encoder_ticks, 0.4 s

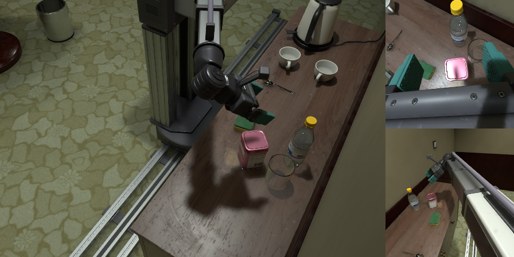R joints 61 139 139 55 -100 83, 496 -492 284, 63 54 -56, 66 -75 0, 94. Torso joints 717. Camera 647 -1121 954, -31 54 -78, 85 52 2
2739,139,139,2678,915,2996,94,717

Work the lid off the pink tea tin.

2739,139,139,2679,915,2996,94,669
